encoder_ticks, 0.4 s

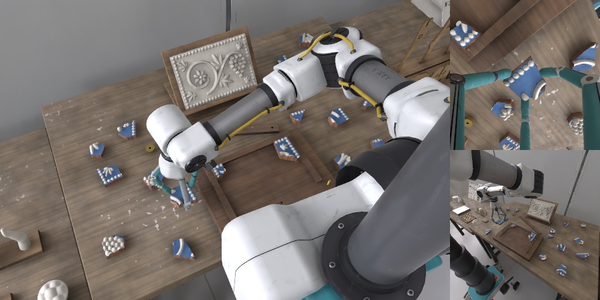R joints 68 15 -106 110 61 -78 -16, 396 85 76, 0 0 -100, -45 89 0, 54, tips 0 -32 199, 29 17 199, -29 17 199. Torso joints 538. Base. Camera -75 159 997, 50 -21 -84, -38 -93 0
2816,2217,840,3301,2743,1156,1871,54,0,-32,199,29,17,199,-29,17,199,538,0,0,2048

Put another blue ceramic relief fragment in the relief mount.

2858,2294,808,3365,2753,1184,1657,39,0,-17,195,8,5,193,-8,4,193,538,0,0,2048
